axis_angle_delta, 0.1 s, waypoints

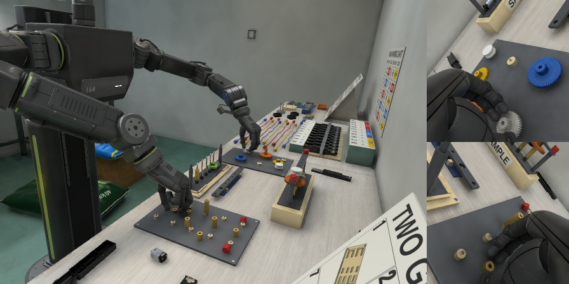R 525 -204 20, 0 0 -100, 93 38 0, 18, tips 12 24 105, 20 55 106, 5 55 106, -8 34 55, -17 32 50. L 545 257 30, 0 0 -100, -94 33 0, 20, tips 13 -23 104, 20 -56 105, 5 -55 105, -8 -33 55, -18 -33 50. Base. Camera 829 -677 377, -39 86 -33, 90 43 6

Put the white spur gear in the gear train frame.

right position: -0.1 0.1 -0.2; rotation: 0.25 0.97 -0.02 0.4; gripper: 1.9; thumb: 0.0 0.0 0.0; index: 0.0 0.0 0.0; middle: 0.0 0.0 0.0; ring: 0.0 0.0 0.0; little: 0.0 0.0 0.0
left position: 0.0 0.0 0.1; rotation: 0.06 -0.12 -0.99 0.5; gripper: 2.0; thumb: -0.1 -0.1 0.1; index: 0.0 0.1 0.1; middle: 0.0 0.0 0.0; ring: 0.0 0.0 0.0; little: 0.0 0.0 -0.1
base: 0.0 0.0 0.0
